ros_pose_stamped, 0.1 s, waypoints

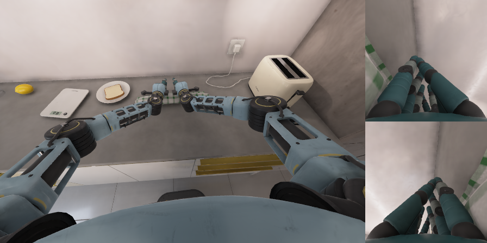R 722 -47 75, 97 15 -19, -19 -2 -98, 0, tips 18 15 132, 19 23 141, -19 10 140, -19 -12 140. L 722 43 76, 97 -15 -19, 18 -2 98, 0, tips 18 -15 132, 19 -23 141, -19 -10 139, -19 10 139. Base. Camera 124 -8 540, 56 -6 -83, -11 -99 0
right_pose: {position: {x: 0.7219, y: -0.0472, z: 0.0746}, orientation: {x: -0.584, y: 0.505, z: -0.412, w: 0.484}}
right_gripper: {position: 0.0000}
right_thumb: {thumb_x: 0.0180, thumb_y: 0.0148, thumb_z: 0.1316}
right_index: {index_x: 0.0186, index_y: 0.0230, index_z: 0.1412}
right_middle: {middle_x: -0.0186, middle_y: 0.0105, middle_z: 0.1398}
right_ring: {ring_x: -0.0186, ring_y: -0.0116, ring_z: 0.1401}
left_pose: {position: {x: 0.7224, y: 0.0434, z: 0.0757}, orientation: {x: 0.584, y: 0.502, z: 0.413, w: 0.486}}
left_gripper: {position: 0.0000}
left_thumb: {thumb_x: 0.0183, thumb_y: -0.0148, thumb_z: 0.1316}
left_index: {index_x: 0.0186, index_y: -0.0230, index_z: 0.1412}
left_middle: {middle_x: -0.0186, middle_y: -0.0102, middle_z: 0.1392}
left_ring: {ring_x: -0.0186, ring_y: 0.0097, ring_z: 0.1391}
base: {forward: 0.0000, left: 0.0000, turn_left: 0.000}

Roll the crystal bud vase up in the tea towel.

right_pose: {position: {x: 0.7219, y: -0.0468, z: 0.0815}, orientation: {x: -0.585, y: 0.505, z: -0.412, w: 0.483}}
right_thumb: {thumb_x: 0.0190, thumb_y: 0.0347, thumb_z: 0.1181}
right_index: {index_x: 0.0186, index_y: -0.0288, index_z: 0.1202}
right_middle: {middle_x: -0.0186, middle_y: 0.0103, middle_z: 0.1393}
right_ring: {ring_x: -0.0186, ring_y: -0.0118, ring_z: 0.1399}
left_pose: {position: {x: 0.7229, y: 0.0435, z: 0.0826}, orientation: {x: 0.584, y: 0.505, z: 0.415, w: 0.481}}
left_thumb: {thumb_x: 0.0182, thumb_y: -0.0329, thumb_z: 0.1196}
left_index: {index_x: 0.0186, index_y: -0.0107, index_z: 0.1398}
left_middle: {middle_x: -0.0186, middle_y: -0.0093, middle_z: 0.1388}
base: {forward: 0.0000, left: -0.0006, turn_left: 0.000}
